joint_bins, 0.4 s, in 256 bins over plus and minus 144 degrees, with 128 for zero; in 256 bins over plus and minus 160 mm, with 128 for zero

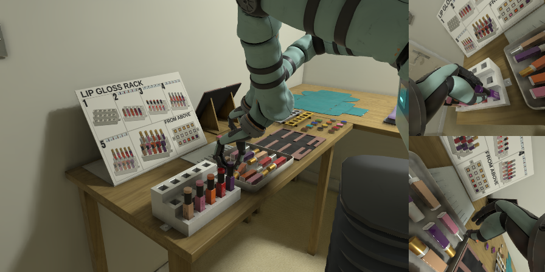R joints 80 63 -94 111 70 -98 119, 501 -288 93, -9 -33 -94, 96 -28 0, 22, tips 13 22 105, 18 56 106, 4 57 105. L joints 122 15 -124 106 81 -66 156, 444 -18 105, 0 1 -100, -99 -14 0, 15, tips 12 -25 105, 18 -52 105, 3 -53 105. Torso joints 254. Base. Camera 224 652 466, 37 -85 -37, -92 -40 0

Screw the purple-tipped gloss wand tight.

128 128 128 128 128 128 128 69 128 128 128 128 128 128 128 128 128 126 132 128 131 117 133 120 40 128 130 128 128 126 129 128 133 128 128 128 128 128
